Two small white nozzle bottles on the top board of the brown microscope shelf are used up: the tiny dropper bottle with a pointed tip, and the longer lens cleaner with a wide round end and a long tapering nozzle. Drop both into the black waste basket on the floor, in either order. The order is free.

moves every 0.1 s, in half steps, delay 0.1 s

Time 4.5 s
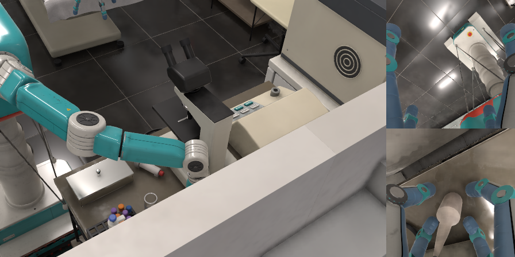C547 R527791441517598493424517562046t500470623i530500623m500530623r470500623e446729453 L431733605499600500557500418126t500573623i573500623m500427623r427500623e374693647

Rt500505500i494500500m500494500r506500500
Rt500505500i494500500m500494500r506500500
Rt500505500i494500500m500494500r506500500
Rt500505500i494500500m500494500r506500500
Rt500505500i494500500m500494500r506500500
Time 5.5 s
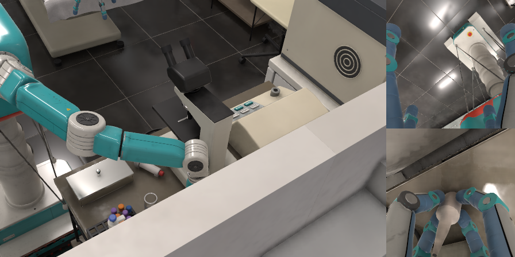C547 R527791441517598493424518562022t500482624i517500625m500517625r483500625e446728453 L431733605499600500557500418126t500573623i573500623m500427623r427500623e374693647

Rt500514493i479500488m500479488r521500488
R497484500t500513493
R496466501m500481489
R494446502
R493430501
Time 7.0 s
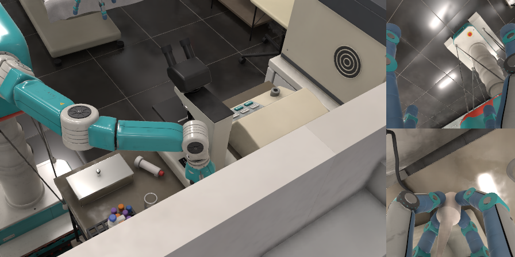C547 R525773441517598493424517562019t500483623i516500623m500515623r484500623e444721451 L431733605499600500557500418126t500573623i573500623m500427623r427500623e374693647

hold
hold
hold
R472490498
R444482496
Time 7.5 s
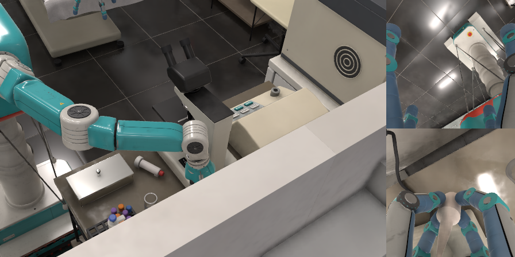C547 R524773441517598493424517562019t500483623i516500623m500515623r484500623e443720451 L431733605499600500557500418126t500573623i573500623m500427623r427500623e374693647

R416472498
R400472504
R393474514e410400488
R392478525503500500500
R398484541506500500500
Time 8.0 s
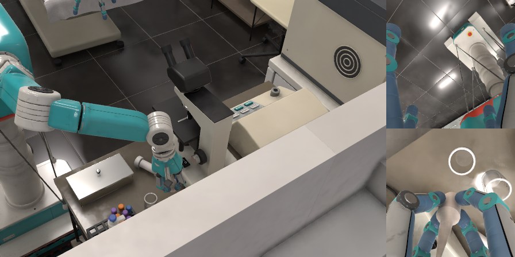C547 R500767443518598492424519562019t500483623i516500623m500515623r484500623e423698444 L431733605499600500557500418126t500573623i573500623m500427623r427500623e374693647

R405490556
R418496574506498500500
R432504586
R449510594504500499500
R462516599504500499500e504492507
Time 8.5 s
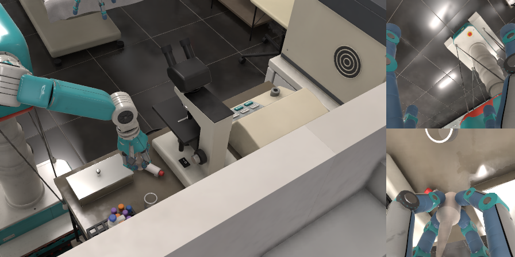C547 R478767462519598496424517562019t500483623i516500623m500515623r484500623e406682447 L431733605499600500557500418126t500573623i573500623m500427623r427500623e374693647

R473520603507498499500
R483522602507498499500
R489526603507500499500i480499489m500482490r519499489
R495528605509500498500
R503530604507498496500
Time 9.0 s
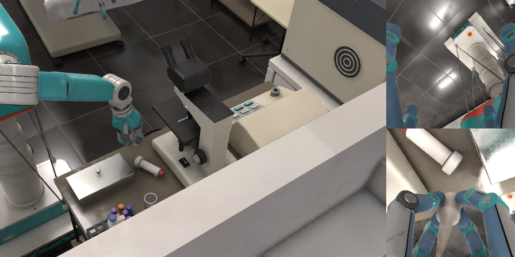C547 R473773487521598500424516563019t500483623i516500623m500515623r484500623e413683448 L431733605499600500557500418126t500573623i573500623m500427623r427500623e374693647

R506532601507498496500
R509532598509500498500
R513532600510500496500e591668498
R517534599510500494500e582658527
R517534602510498494500i480499488r519499489e572634552 Le500502500
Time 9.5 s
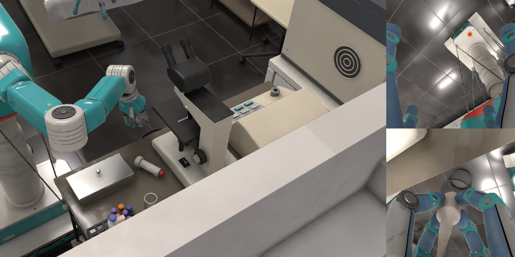C547 R476783516523597508424513563019t500483623i516500623m500515623r485500623e437716446 L431733605499600500557500418126t500573623i573500623m500427623r427500623e374693647

R516536600509498495500i480499488r519499489e559612562
R517538599510500494500i480499489r519499490e549596571
R520540596512500495500i480499489m501483491r519499490e539578575
R520540596512498495500i480498489r519498490
R522540595512498495500i480498489m501483491r519498490
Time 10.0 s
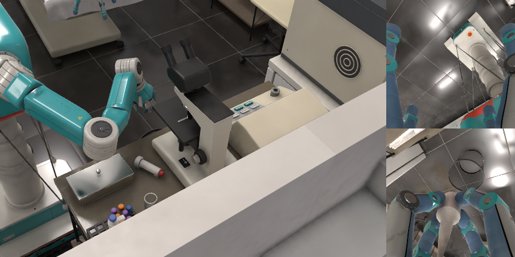C547 R482795547528594517424511564019t500483623i516500623m500515623r485500623e452746463 L431733605499600500557500418126t500573623i573500623m500427623r427500623e374693647

R522542595512500495500i480498489m501483491r519498490
R522544592512500492500i480498489m501483491r519498490
R520546594512498492500i480498489m501483491r519498489
R522546592512498495500i480498489m501483491r519498489
R522548589512500495500i480498489m501483491r519498489
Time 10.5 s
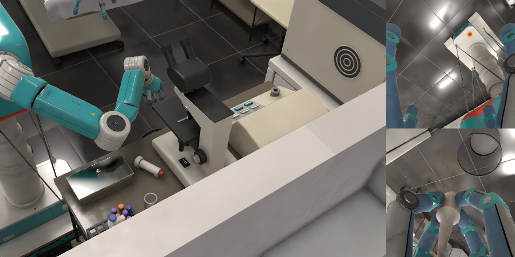C547 R488808573533591527423508564019t500483623i516500623m500515623r485500623e457761485 L431733605499600500557500418126t500573623i573500623m500427623r427500623e374693647

R519552589510500494500i480498489m501483491r519498490
R518552588510500494500t500514493i480498489m501483491r519498490
R518556588513500494500i480498489m501483491r519498490
R515560585512498495500i480498489m501483491r519498489
R510564582509498495500i480498489m501483491r519498489
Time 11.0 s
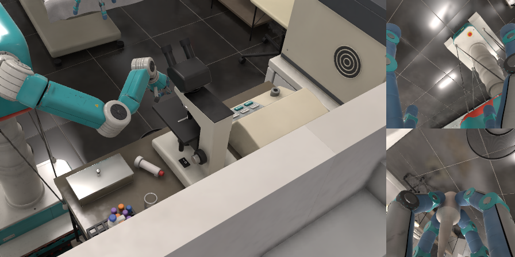C547 R494824598536586536423506564019t500483623i516500623m500515623r485500623e454772507 L431733605499600500557500418126t500573623i573500623m500427623r427500623e374693647

R504570578509500495500i480498489m501483491r519498489
R495576568509500495500i480498489m501484491r519498490
R486578557507500496500i480497489r519497490
R480566538506500498500i480497489r519497490
R479546518i480497489r519497490
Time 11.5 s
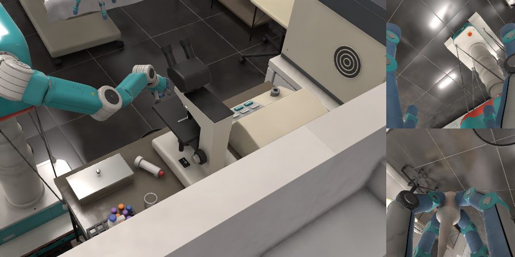C547 R493845618539582542423504563019t500483623i516500623m500515623r485500623e444778530 L431733605499600500557500418126t500573623i573500623m500427623r427500623e374693647

R485524505502502499500i480497489r519497490
Ri480497489m501484492r519497490
Ri480497489m501484492r519497490
Ri480497489m501484492r519497490
Ri480497489m501484491r519497489
Ri480497489m501484491r519497489
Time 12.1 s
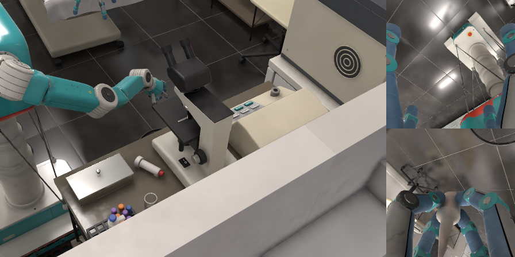C547 R491850619540581543423504564019t500483623i516500623m500515623r484500623e440780535 L431733605499600500557500418126t500573623i573500623m500427623r427500623e374693647

R499500498i480497488m501484491r519497489 L497502500
R499512498i480497489m501484492r519497490e502516499 L497512500e503520503
R499528498i480497489m501484492r519497490e500538497 L499526498e505538503
R502540499i480497489m501484492r519497490e496552498 L500542500e507550505
R500548500i480497489m501484492r519497490e493554504 L500548500e507554508
R499546498t500514492i480497489m501484492r519497489e496552501 L497546500e507552508
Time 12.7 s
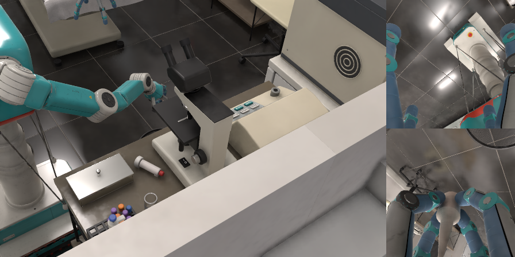C547 R491856619539581543423504564019t500483623i516500623m500515623r484500623e439787535 L431740605499600500557500418126t500573623i573500623m500427623r427500623e375700648

R499542498i480497489m501484492r519497489e499550498 L499542498e505548506
R499538498i480497489m501484492r519497489e500550497 L499538498e507546505
R500536500i480497489m501484492r519497490e500550497 L499538498e505544506
R502536499i480497489m501484492r519496490e500550497 L499538498e505544506
R502534499i480496489m501484492r519496490e500550494 L499534498e507544505
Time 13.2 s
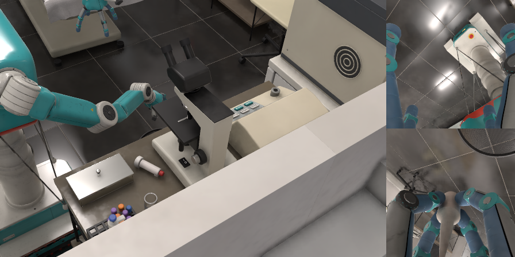C547 R490869619539581543423504564019t500483622i516500623m500515623r485500623e439801535 L431752605499600500557500418126t500573623i573500623m500427623r427500623e377713650

R500534500i480496489m501484492r519496490e499552496 L496536498e507546505
R500530500i480496489m501484492r519496490e499552493 L496532498e507544505
R500520500502500499500i480496489m501484492r519496490e502550490 L499520498e504536502
R502504499i480496489m501484492r519496490e499528493 L497504497e503518500
Ri480496489m501485492r519496489e497508500
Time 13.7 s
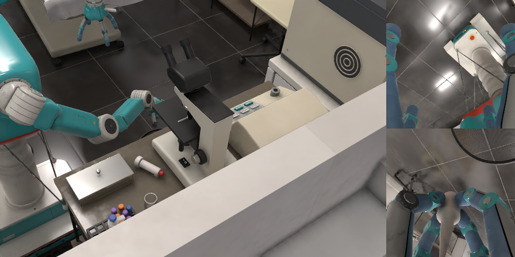C547 R491879619539581543423504564019t500483622i516500623m500515623r484500623e439815533 L431762605499600500557500418126t500573623i573500623m500427623r427500623e378725651

Ri480496489m501485492r519496489
Ri480496489m501485492r519496489
Ri480496489m501485492r519496490
Rt500513493i486497494m501485492r513497494
Rt500505498i495497498m501494497r504497498
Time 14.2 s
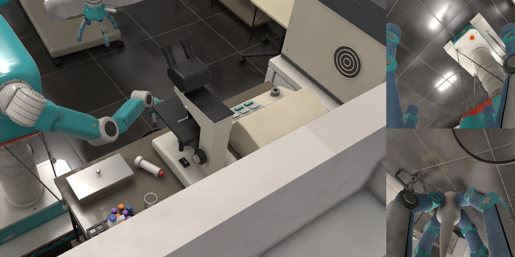C547 R491879619540581543423504564019t500483622i516500623m500515623r484500623e438816533 L431762605499600500557500418126t500573623i573500623m500427623r427500623e378725651

Rt500484505i526497506m500517505r473497506
Rt500461505i562499497m500533505r441499499
Rt500450501i569500491m500551501r426500487
Rt500465498i558500480m500539498r443500481
Rt500480495m500530494r469500483
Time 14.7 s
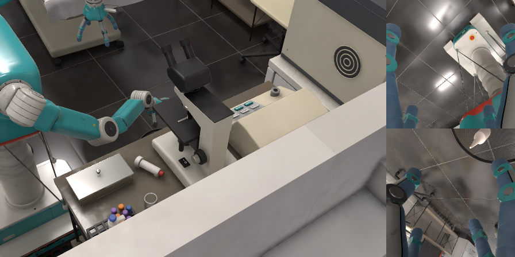C547 R491879619540581543423504564096t500441627i574500623m500551628r425500623e438816533 L431762605499600500557500418126t500573623i573500623m500427623r427500623e378725651

Rt500490497i514500489r487500491
Rt500493497i507500494r493500495
Ri506500495m500504499
Rt500499500
Rt500501500i503500497
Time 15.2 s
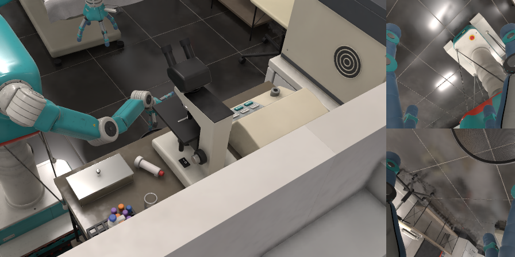C547 R491879619540581543423504564126t500427623i595500610m500572623r404500609e438816533 L431762605499600500557500418126t500573623i573500623m500427623r427500623e378725651

Ri501500499
Rt500501500
hold
hold
R498470491498504501500t500502500m500498500e517494483
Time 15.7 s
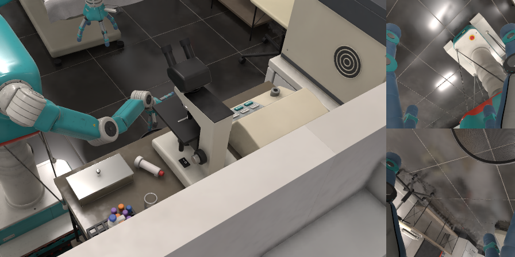C547 R491879619540581543423504564126t500427623i596500608m500573623r405500610e438816533 L431762605499600500557500418126t500573623i573500623m500427623r427500623e378725651

R496442483497510505500t500511500m500490500e536482466
R490420474492514509500t500512500m500488500e544470465
R490404467488516513500t500511500m500489500e540466473
R490398464482514519500t500508500m500490500
R490396461476512524500t500506500m500489500
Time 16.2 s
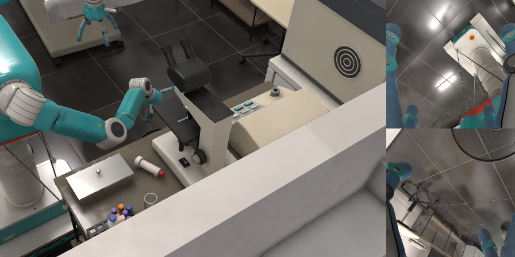C547 R489860612538587533431503572106t500441623i596500608m500560624r405500610e447811526 L431762605499600500557500418126t500573623i573500623m500427623r427500623e378725651

R489398460470512526500t500505500m500489500
R489398460467510529500t500505500m500489500
R488400455464510531500t500506500m500489500
R486404454461510531500t500507500m500489500e532418533
R484404451457508530500t500508500m500495500e533402529
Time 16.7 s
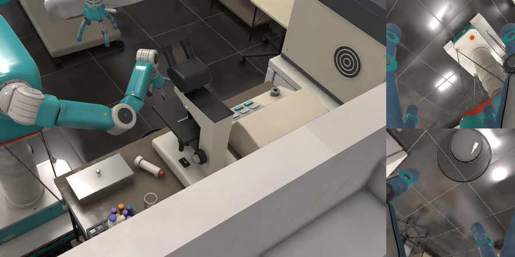C547 R485833600515599502438508578081t500450623i596500608m500544624r405500610e456796530 L431762605499600500557500418126t500573623i573500623m500427623r427500623e378725651

R483408446457508527500t500508500m500495500e529400525
R478410445459508525500t500507500e526388509
R477412440462508523500t500500499m500496499e525372502
R476414433465510517500t500505499i498500502m500489498r501500500e519368489
R475418429468510512500t500502500i499500500m500497500r499500499e509378477
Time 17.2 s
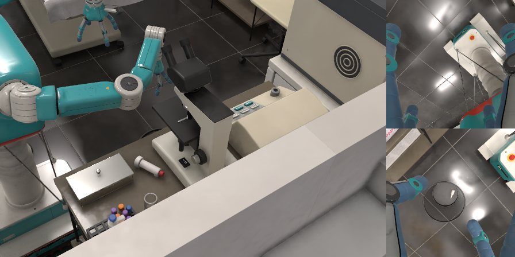C547 R480809584492593465441524577066t500458623i596500608m500537623r405500610e464767533 L431762605499600500557500418126t500573623i573500623m500427623r427500623e378725651

R474424424473510508500t500508499i498500501m500492498r500500499e504396468
R473428420479510503500t500502501i500500499m500505501r497500497e501406452 Le498500501
R471434414486510499500t500501500i503500497e501424431
R469440413492512494500i503500497e499440416
R470446407499514487500t500499500m500503500
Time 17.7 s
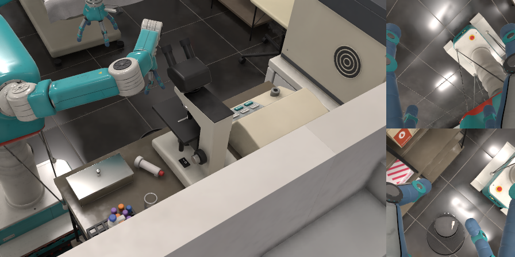C547 R473789562486584448447538576059t500463623i593500612m500536623r408500612e465739521 L431762605499600500557500418126t500573623i573500623m500427623r427500623e378725651

R471452403505516485500i503500497
R473460399511518482500i505500495
R475468398517520480500
R479474394523520480500
R485478391525522481500i503500497
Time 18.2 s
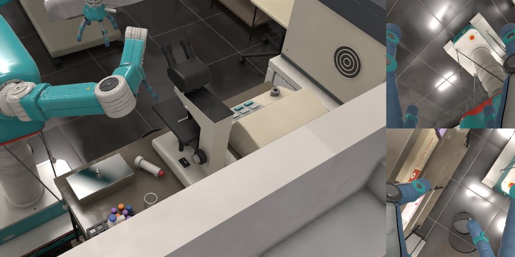C547 R466779535493591459468537587062t500462623i593500611m500537623r408500612e461729489 L431762605499600500557500418126t500573623i573500623m500427623r427500623e378725651

R491484392525526481500i503500497
R499488392525528481500
R509490391527530482500
R518490392527532485500
R531488396524534485500
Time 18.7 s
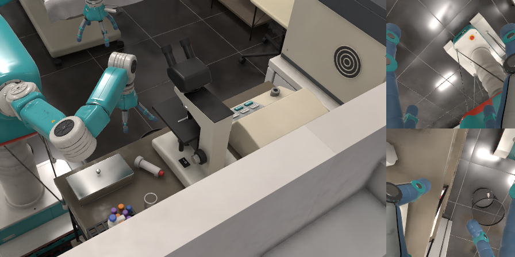C547 R466777506503599485497516599062t500462623i593500612m500538623r408500612e438732451 L431762605499600500557500418126t500573623i573500623m500427623r427500623e378725651

R544486401521540487500e420524448
R553480409515544493500e453520470
R560476419509546495500
R553478438506540498500
R540482460502532499500
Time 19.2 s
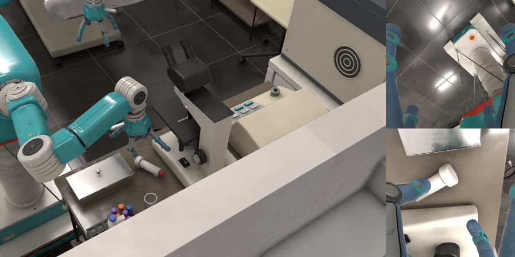C547 R479773481508600498537499593062t500462623i593500612m500538623r408500612e420737438 L431762605499600500557500418126t500573623i573500623m500427623r427500623e378725651

R523488480500518500500
hold
hold
hold
R500520497498504501500t500505500m500495500
